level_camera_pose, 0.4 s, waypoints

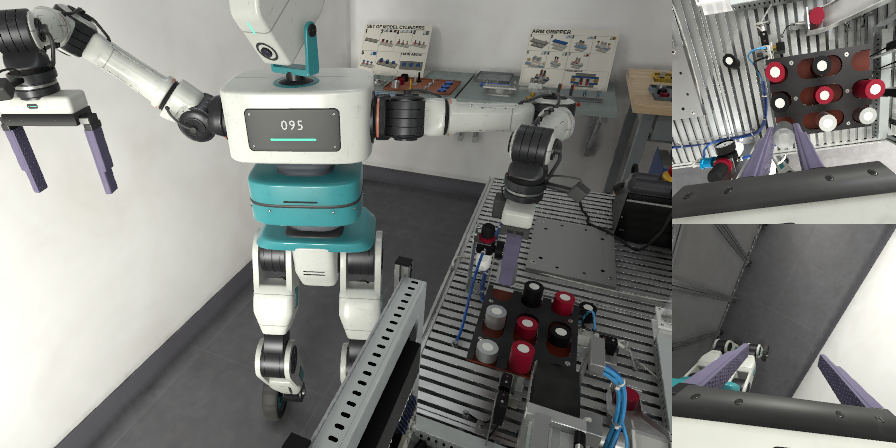R -488 353 742, 0 100 0, -99 0 12, 128. L 308 552 703, 0 100 0, -43 0 -90, 34. Base. Camera 716, -2 52 85, 100 4 0
R378588436500600500401500512128 L577638426500600500457500410034 B500500500

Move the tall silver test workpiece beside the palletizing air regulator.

L577646426499600500457500410025
